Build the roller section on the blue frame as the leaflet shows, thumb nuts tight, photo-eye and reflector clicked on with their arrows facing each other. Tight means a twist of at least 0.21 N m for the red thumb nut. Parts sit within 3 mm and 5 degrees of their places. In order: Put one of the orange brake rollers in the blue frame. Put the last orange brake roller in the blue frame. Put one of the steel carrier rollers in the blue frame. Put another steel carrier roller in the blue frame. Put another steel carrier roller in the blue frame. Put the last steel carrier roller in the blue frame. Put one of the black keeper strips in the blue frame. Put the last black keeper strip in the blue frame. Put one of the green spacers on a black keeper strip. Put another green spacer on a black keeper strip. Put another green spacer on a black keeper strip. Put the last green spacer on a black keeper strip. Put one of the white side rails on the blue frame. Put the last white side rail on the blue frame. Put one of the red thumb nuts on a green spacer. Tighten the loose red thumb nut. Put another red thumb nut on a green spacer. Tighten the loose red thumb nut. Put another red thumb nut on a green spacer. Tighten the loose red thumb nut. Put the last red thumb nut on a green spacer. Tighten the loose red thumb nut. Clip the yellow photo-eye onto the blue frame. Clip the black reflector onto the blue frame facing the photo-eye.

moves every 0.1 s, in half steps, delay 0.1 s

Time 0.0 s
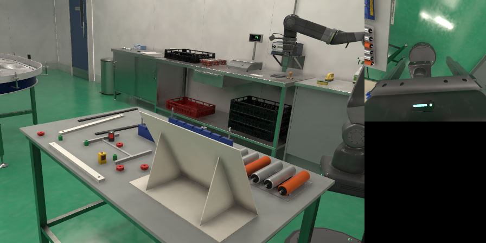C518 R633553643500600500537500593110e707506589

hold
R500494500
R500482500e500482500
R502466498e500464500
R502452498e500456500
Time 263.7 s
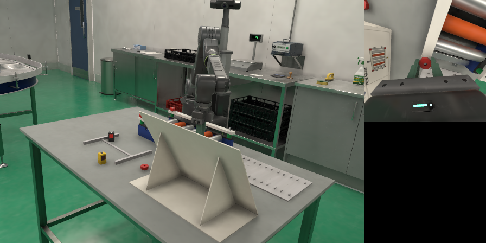C518 R522616546500600500551500586028e531516629

R502496502500600500500
R502496502500562500500
R502496502500522500500
hold
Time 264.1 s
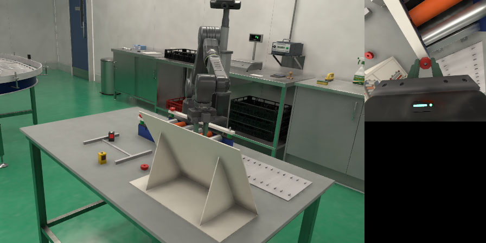C518 R522616546500600500593500536028e531516629

hold
R502496502500500500515
R502496502500500500509
hold
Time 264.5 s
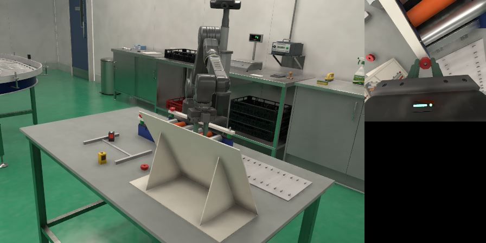C518 R522616546500600500594500534028e531516629

R500496502500498500500
R500498502
hold
R500498502500492500500
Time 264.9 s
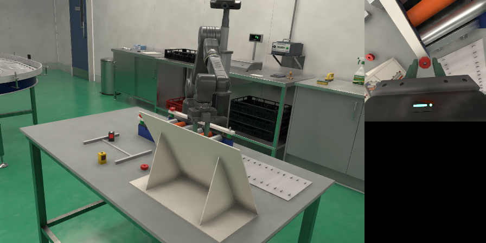C518 R522615546500600500594500534037e531516629

R500498502500452500500
R500498504500410500500
R500498504500390500500
R500498502498388500500
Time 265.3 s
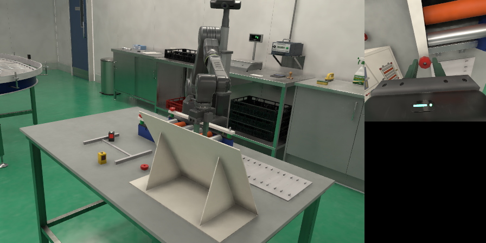C518 R522615546500600500569500572037e531516629

R500498502500388500500
R500498504500386500500
R500498502500386500500
R498498502500388500500
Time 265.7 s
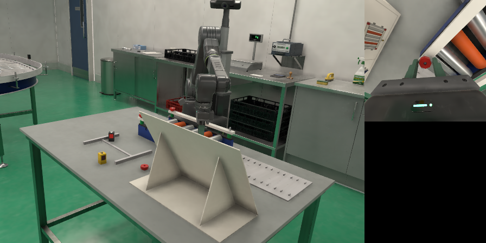C518 R522616546500600500490500600037e531516629

R498498502500388500500
R500498504500388500500
R500498504500388500500
R500498502500386500500
